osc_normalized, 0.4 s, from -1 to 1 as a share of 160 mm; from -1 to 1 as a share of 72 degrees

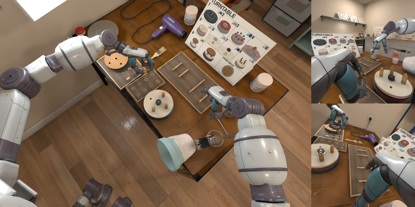R 865 -250 868, -12 13 -98, 74 68 0, 85, tips 21 -14 152, 21 130 153, 9 54 93. L 861 106 875, -30 -57 -76, -63 72 -29, 4, tips 24 -40 133, 27 -73 136, 9 -56 79. Base. Camera 481 -184 1695, 29 18 -94, 51 -86 -1

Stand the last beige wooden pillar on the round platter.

[0.000, 0.000, 0.000, 0.000, 0.000, 0.000, -0.43, 0.000, 0.000, 0.000, 0.000, 0.000, 0.000, 0.000, 0.000, 0.000, -0.135, -0.104, 0.028, -0.078, 0.136, 0.155, 1.00, 0.000, 0.000, 0.000, 0.000, 0.000, 0.000, 0.000, 0.000, 0.000, 0.000, 0.000, 0.000]
